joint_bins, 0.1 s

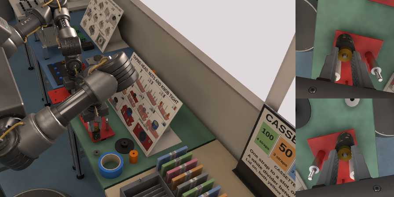R joints 116 0 -121 120 -51 8 116, 395 -43 88, 0 0 -100, -100 0 0, 23. L joints 109 26 -114 133 -67 2 103, 394 187 88, 0 0 -100, 100 0 0, 23. Torso joints 696. Camera 105 -903 1064, 40 63 -66, 87 -49 6

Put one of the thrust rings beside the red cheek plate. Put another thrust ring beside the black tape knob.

133 133 128 129 129 133 127 0 134 132 128 130 128 133 129 0 128
